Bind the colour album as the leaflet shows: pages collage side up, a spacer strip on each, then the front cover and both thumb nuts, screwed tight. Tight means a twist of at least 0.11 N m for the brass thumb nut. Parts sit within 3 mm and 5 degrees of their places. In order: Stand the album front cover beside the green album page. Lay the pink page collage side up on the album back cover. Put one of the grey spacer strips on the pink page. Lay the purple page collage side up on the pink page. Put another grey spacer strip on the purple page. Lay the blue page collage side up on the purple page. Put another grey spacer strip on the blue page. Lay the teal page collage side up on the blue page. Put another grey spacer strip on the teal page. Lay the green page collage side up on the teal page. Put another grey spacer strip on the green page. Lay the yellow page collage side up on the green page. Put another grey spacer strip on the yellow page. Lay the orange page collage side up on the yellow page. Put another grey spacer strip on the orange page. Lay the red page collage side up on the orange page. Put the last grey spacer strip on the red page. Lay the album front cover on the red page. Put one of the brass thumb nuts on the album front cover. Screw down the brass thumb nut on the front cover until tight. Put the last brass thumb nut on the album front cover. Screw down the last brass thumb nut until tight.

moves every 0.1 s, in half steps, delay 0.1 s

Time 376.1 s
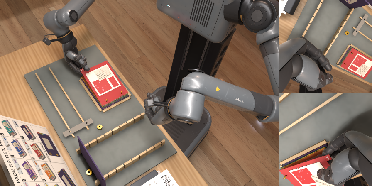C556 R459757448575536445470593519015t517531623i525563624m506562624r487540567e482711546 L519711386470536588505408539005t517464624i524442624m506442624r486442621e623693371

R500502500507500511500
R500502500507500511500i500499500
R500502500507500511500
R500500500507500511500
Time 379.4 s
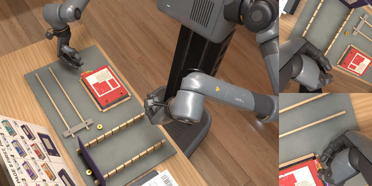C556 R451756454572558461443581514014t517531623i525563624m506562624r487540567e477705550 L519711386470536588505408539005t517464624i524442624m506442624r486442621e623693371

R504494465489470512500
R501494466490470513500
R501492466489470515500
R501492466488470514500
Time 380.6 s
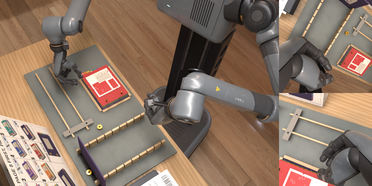C556 R453752432567574496435556449014t517531623i525563624m506562624r487540567e465706534 L519711386470536588505408539005t517464624i524442624m506442624r486442621e623693371

R503492467488472514500
R505494466490470513500
R504496465490470513500
R503500467488470514500
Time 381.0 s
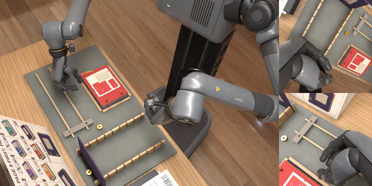C556 R453751426560580503442546433014t517531623i525563624m506562624r487540567e463706530 L519711386470536588505408539005t517464624i524442624m506442624r486442621e623693371

R504502468488470514500
R504504468489472515500
R504506468490472513500
R505508466489470512500
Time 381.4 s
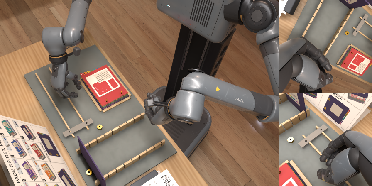C556 R454753418549587509457533416014t517531623i525562624m506562624r487540567e461707522 L519711386470536588505408539005t517464624i524442624m506442624r486442621e623693371

R505508466489470512500
R506508469488470514500
R505506471488470514500
R505508471489470515500
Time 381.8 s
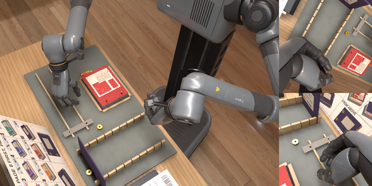C556 R454754411538592511475522406014t517531623i525562624m506562624r487540567e459708517 L519711386470536588505408539005t517464624i524442624m506442624r486442621e623693371

R505510471490472513500
R504510468489472512500
R506510469488470514500
R503508470488470514500
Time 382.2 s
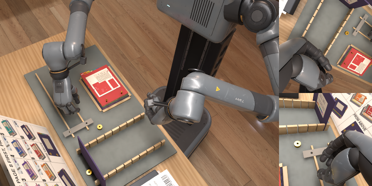C556 R455757404525596511495513401014t517531623i525562624m506562624r487540567e459708511 L519711386470536588505408539005t517464624i524442624m506442624r486442621e623693371

R505508471490470513500
R505508471490470513500
R506508469488470514500
R504508468488470514500
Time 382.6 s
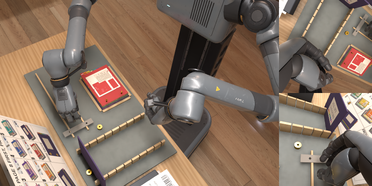C556 R456759398513599508517505402014t517531623i525562624m506562624r487540567e458708505 L519711386470536588505408539005t517464624i524442624m506442624r486442621e623693371

R505510471489470512500
R503508470490472513500
R504508472490474513500
R503504479492480509500
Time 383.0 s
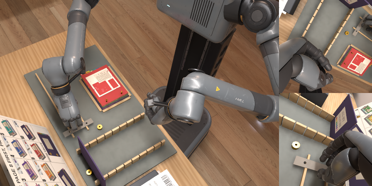C556 R456761391503600502537501407014t517531623i525562624m506562624r487540567e458707499 L519711386470536588505408539005t517464624i524442624m506442624r486442621e623693371

R501504489495488504500
hold
hold
R500500500499500502500
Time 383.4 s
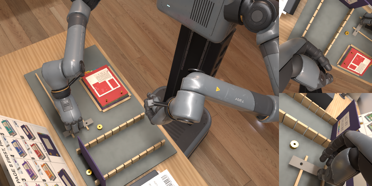C556 R456761390501600500542500409014t517531623i525562624m506562624r487540567e458707497 L519711386470536588505408539005t517464624i524442624m506442624r486442621e623693371

hold
R500500500500500500500
hold
Rt500495502i501506502m500497498
Rt500482503i502520503m500486486
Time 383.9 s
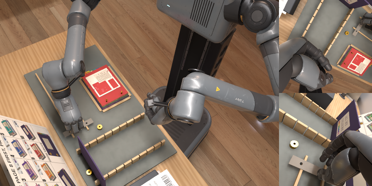C556 R456762389500600500542500409016t517530624i525564625m506562624r487540567e458707497 L519711386470536588505408539005t517464624i524442624m506442624r486442621e623693371

Rt500469501i503531501m500480468
Rt500464497i503532497m500489461
Rt500473496i502523496m500498470
Rm500500484
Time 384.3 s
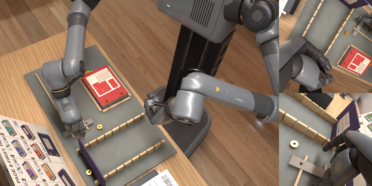C556 R456761389500600500542500409064t517492623i529601625m506544582r487540567e458707497 L519711386470536588505408539005t517464624i524442624m506442624r486442621e623693371

Rm500499493
hold
Rt500502501i499493502m500500499
R502502501t500507502i499487502
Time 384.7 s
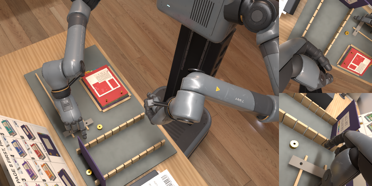C556 R456762389500600500542500409069t517488622i529604624m506543575r487540567e458707497 L519711386470536588505408539005t517464624i524442624m506442624r486442621e623693371

R502504501t500511501i499485499
R500508500t500513501i499490496
R500510500i499491490
R500510500i499489486
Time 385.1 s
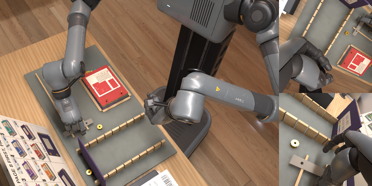C556 R456763389500600500542500409048t517501625i527587622m506543575r487540567e458708497 L519711386470536588505408539005t517464624i524442624m506442624r486442621e623693371

R500510500t500503496i499489489
R500510500t500507490i499490494
R500512500t500511484i499491498
R499516502t500510487i499494499
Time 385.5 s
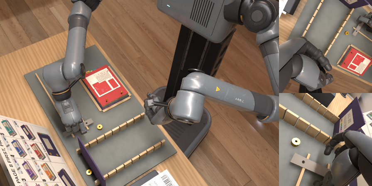C556 R456765389500600500542500409029t517512615i526571609m506543575r487540567e459708497 L519711386470536588505408539005t517464624i524442624m506442624r486442621e623693371

R499518502t500509493
R500516500t500510498i500499500
R502516501t500501499i500497499m500500499
R502514501t500499500i500500501m500501500
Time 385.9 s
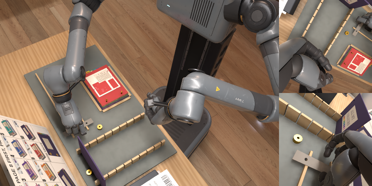C556 R456769389500600500542499409018t517522608i526568609m506543575r487540567e459709497 L519711386470536588505408539005t517464624i524442624m506442624r486442621e623693371

R500510500t500502500i500501501
R500508500
R502508501t500501499i500499499
R502506501t501503499i500495498m500499498r500500498
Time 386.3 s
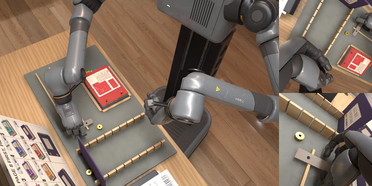C556 R456771390500600500542500409017t517523607i526568609m506544575r487540567e460710496 L519711386470536588505408539005t517464624i524442624m506442624r486442621e623693371

R500504500t500501500i500500499m500499500r500499500
Ri500502501r500500501
Rm500500501r500500501
hold
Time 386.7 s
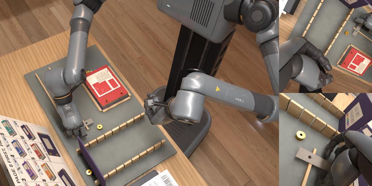C556 R456772390500600500542500409015t517524607i526568609m506544575r487540567e460710496 L519711386470536588505408539005t517464624i524442624m506442624r486442621e623693371

hold
Rt500505500i500495500
hold
Ri500495500
Rt500502500i500495500
Ri500495500
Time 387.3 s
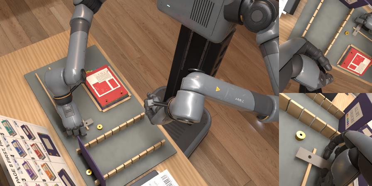C556 R456772390500600500542500409008t517529608i525563609m506544575r487540567e460710496 L519711386470536588505408539005t517464624i524442624m506442624r486442621e623693371

Rt500499500i500498499
Rt501501499i500497498m500500498r500500498
Rt501503499i500496498m500500497r500500497
Rt501505499m500500497
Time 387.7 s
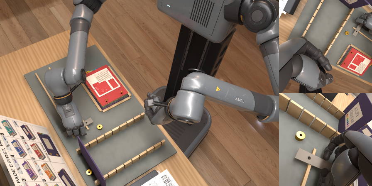C556 R456772390500600500542500409008t517528608i525561609m506544575r487540566e460710496 L519711386470536588505408539005t517464624i524442624m506442624r486442621e623693371

Rt500504499m500500497r500501498
hold
Rr500500499
hold
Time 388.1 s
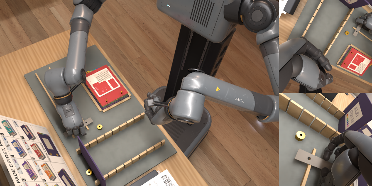C556 R456772390500600500542500409006t517529607i525560609m506544570r487541563e460710496 L519711386470536588505408539005t517464624i524442624m506442624r486442621e623693371

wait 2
R500500500
R500498500
hold
R498496499
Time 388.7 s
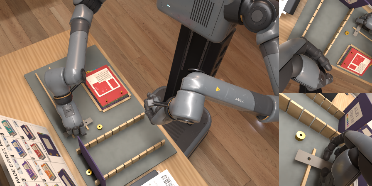C556 R456772390500600500542500409006t517529608i525560609m506544570r487541563e460710496 L519711386470536588505408539005t517464624i524442624m506442624r486442621e623693371

R500494500
R500490500t501504499i500496499
R500490500
R498488499
